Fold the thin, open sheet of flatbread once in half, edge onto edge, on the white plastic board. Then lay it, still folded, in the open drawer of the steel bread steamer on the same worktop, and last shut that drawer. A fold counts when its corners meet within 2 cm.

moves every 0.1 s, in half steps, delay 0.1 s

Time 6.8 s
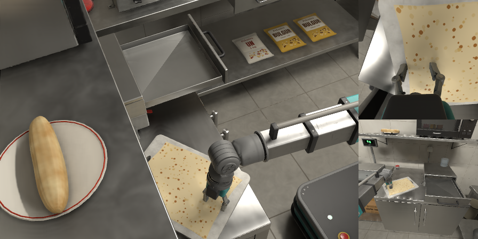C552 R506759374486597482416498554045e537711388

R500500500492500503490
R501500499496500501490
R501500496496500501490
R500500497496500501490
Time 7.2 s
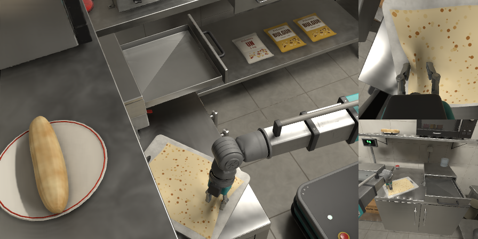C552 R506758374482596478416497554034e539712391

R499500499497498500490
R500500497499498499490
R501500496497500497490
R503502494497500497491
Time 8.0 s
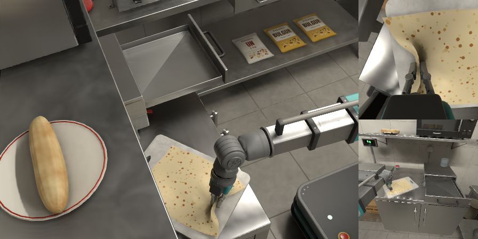C552 R507758374481595475416497554005e541711392

hold
hold
R500496497499500499490
R500484497e499482499
R499466499e499468499
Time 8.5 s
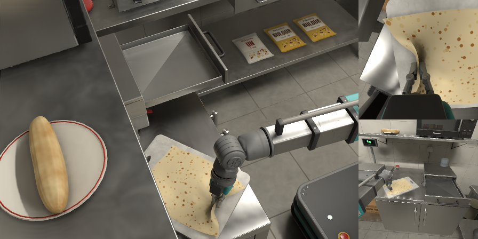C552 R507758374481595475416498554003e541711392

R500452500e500458500
R500446500e501456501
R500448500e501456501
R500454500e499458499
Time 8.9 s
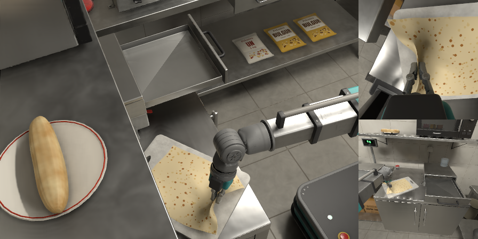C552 R507749374481595474416498554003e541703392

R500468500e497466497
hold
hold
hold
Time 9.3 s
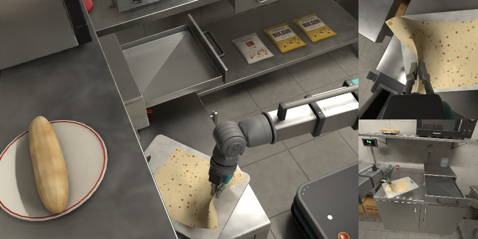C552 R507742374482595475416498554003e541696392

hold
hold
hold
R493498504496500493500
R483498512491500486500
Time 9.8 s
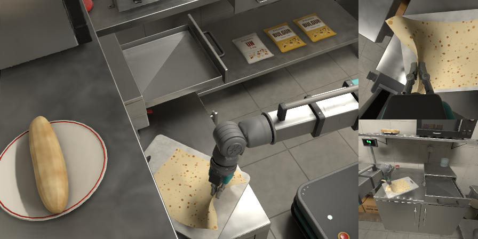C552 R507742374482595474416499554003e541696392

R472498517487500479500
R462494522484498473500
R452492529483498472500
R444490535484500473500
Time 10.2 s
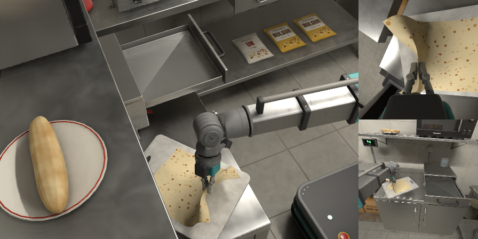C552 R500742378498593464417519553003e528696398

R437490539488500480500
R433492541493500487500
R438496538496500493500
R448498533
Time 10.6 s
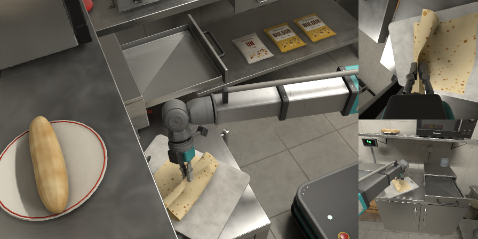C552 R486740387510590457420533551003e508696409

R461500526
R472500517
R486500509
hold
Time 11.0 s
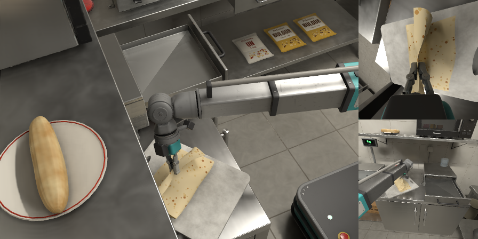C552 R478740392511589457421534550003e498696414

hold
hold
hold
hold
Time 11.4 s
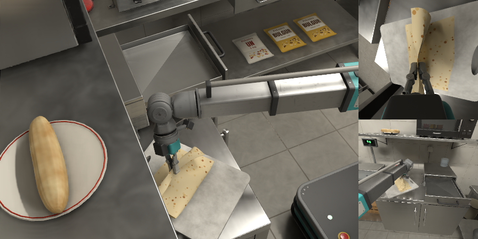C552 R478740392511590457421534550003e498696414

hold
hold
hold
R500508500e499508501
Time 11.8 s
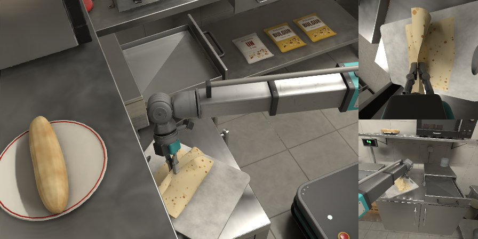C552 R478740392511590457421534550003e498696414

R500522500e499524501
R500538500e499536499
R500548500e500542497
R500548500e500544497
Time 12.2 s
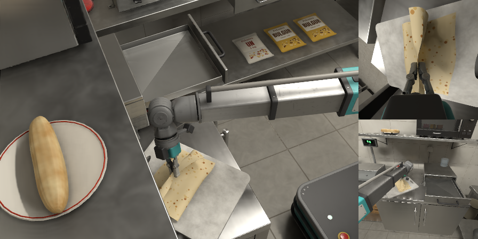C552 R478746392511590457421534550003e498700414

R500540500e499542501
R500524500e499526501
hold
hold
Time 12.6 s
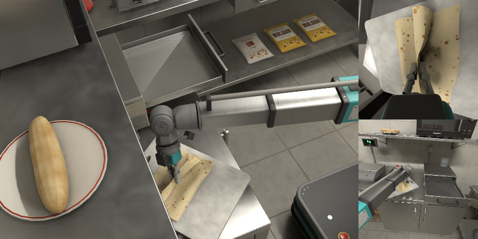C552 R478753392511589457421534550003e498709414

hold
hold
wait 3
R497500503500500500517
R493500504500500500539
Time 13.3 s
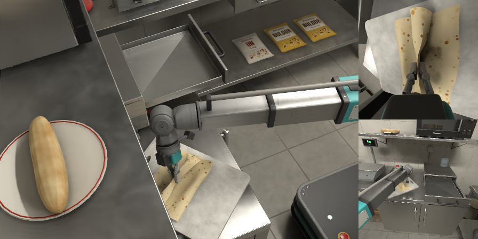C552 R478753392511590457421534550003e498709414

R486500509
R480500512500500500540
R479504513503500506540
R480508514507500513539
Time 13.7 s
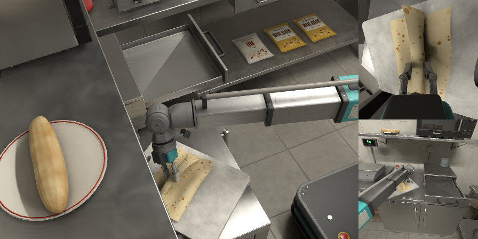C552 R475753394511590457421534550025e495709416

R483508512510500515500
R486506509510500515500
R490504504507500513500
R493502504504500510500
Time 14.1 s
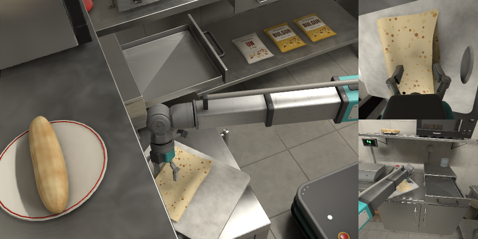C552 R471755396500593463417521552063e496709415

R497500503503500506500
hold
hold
hold
R504504496508500500500
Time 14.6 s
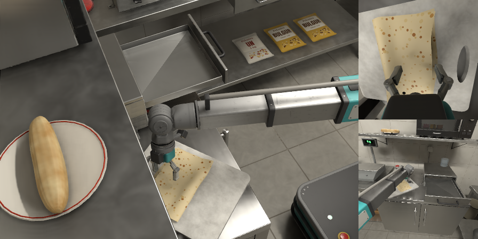C552 R470755397497594465417517553064e497709415

R507508493518498498500
R513510490527498498500
R514512488531498500500
R515508487531498500500
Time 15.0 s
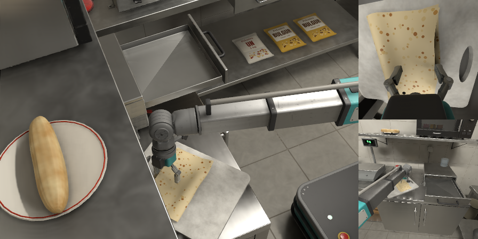C552 R472756396498597476416512554064e498709409

R513504490527498498500
R510502493521498498500
R506502494516498498500
R503500497
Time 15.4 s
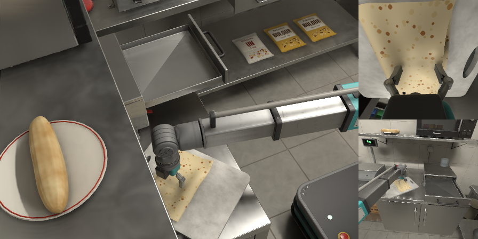C552 R474758393499600495416502554064e500709398

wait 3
R500500500
hold
R500502500
R500504500
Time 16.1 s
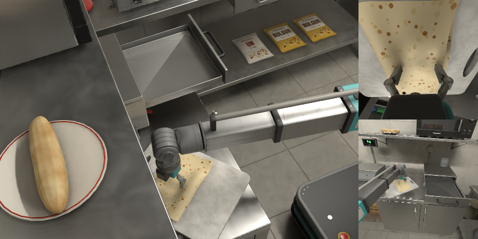C552 R475758393500600500415500553064e500709396

R500506500
R500506500
R500506500
R500506500
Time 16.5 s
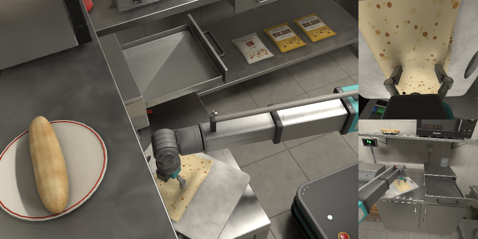C552 R475759393500600500415500553064e500710396

R500508500
R500510500
R500498500e500498500
hold
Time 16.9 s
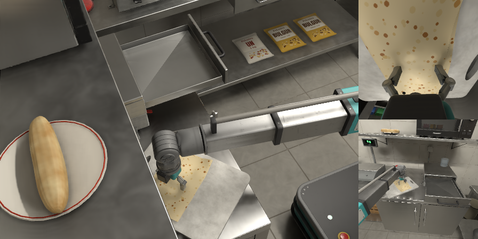C552 R475761393499600500415499553067e500712396

hold
hold
hold
hold
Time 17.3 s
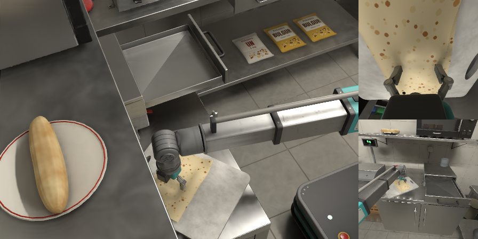C552 R475760393500600500415500553064e500711396

R500500500489500506492
R500498500479500513490
R503496503479500513490
R504496501480500512490
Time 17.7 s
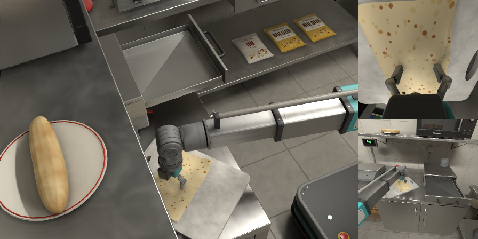C552 R475759393493599491415499553059e502711400

R503496500483500509490
R503498500486500506490
R501498499490500504490
R500498500492500503490
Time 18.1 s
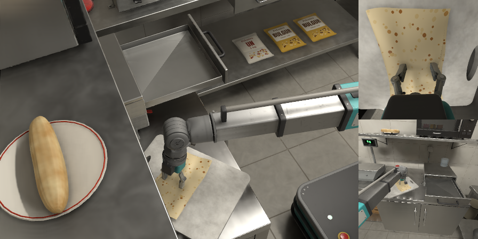C552 R476758393486597480415499553047e507711405

R500498500493500502490
R501498499494500503490
R504500499496500501490
R503500500497500500490
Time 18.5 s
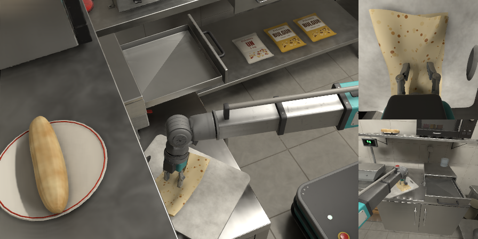C552 R476758393484596475415499553033e509711407

R500500500497500500490
R500500500497500500490
R501500499499500501490
R501500499500500500490
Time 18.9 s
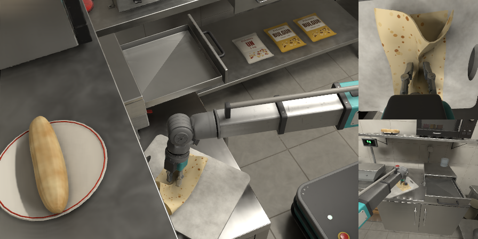C552 R477757393483595473416500554018e510711408

R500502497500500500492
R499502499500498500494
R499500499500498500495
hold
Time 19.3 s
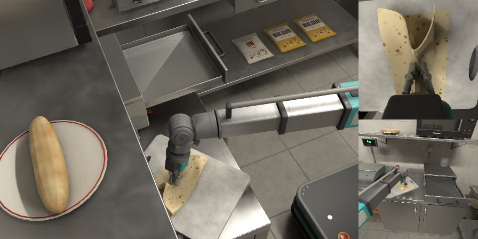C552 R477758393483595473415500553004e510711408

R500500500
hold
hold
hold
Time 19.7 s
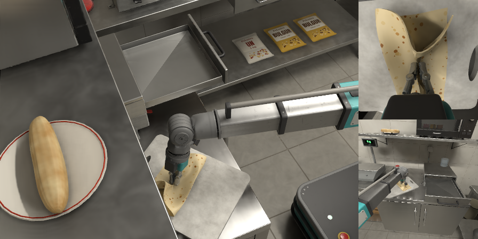C552 R477757393483595473415500553004e510711408

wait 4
R500500500500502500516
R500500500500502500538
R497502500501500499500
R496504501506500497540
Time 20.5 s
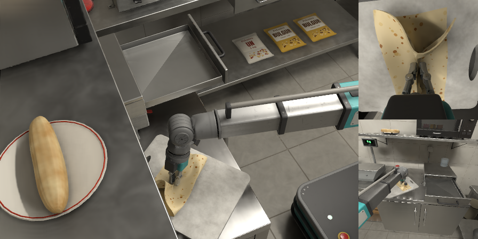C552 R477757393483595473416500554006e510711408

R494506503511500494540
R492508503514500491540
R493510502518500487533
R493510502522500486500
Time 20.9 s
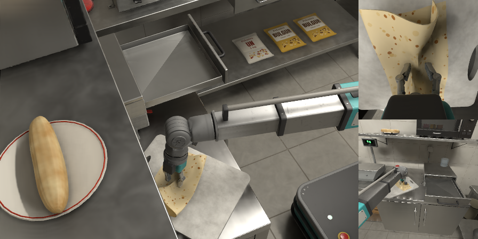C552 R476758393487597479416500554039e507711406

R494506500527500484500
R496504499527500484500
R497500500517500491500
R497500500506500497500
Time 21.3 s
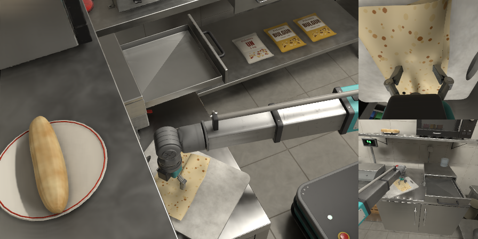C552 R475760393499600498416500554064e500711398

R500500500
hold
hold
hold
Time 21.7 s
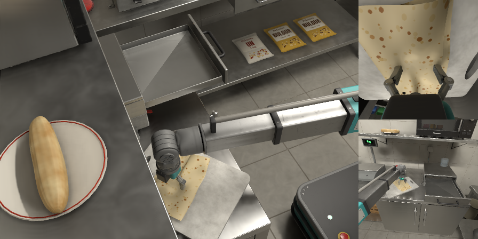C552 R475760393500600500416500554064e500711397

hold
R500502500
hold
R500502500500500500497
R500502500500500500508
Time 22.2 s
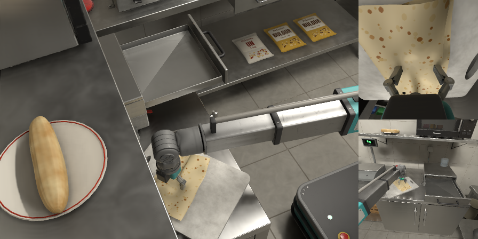C552 R475760393500600500416500554065e500712397

hold
hold
hold
hold
R500500500486500509490
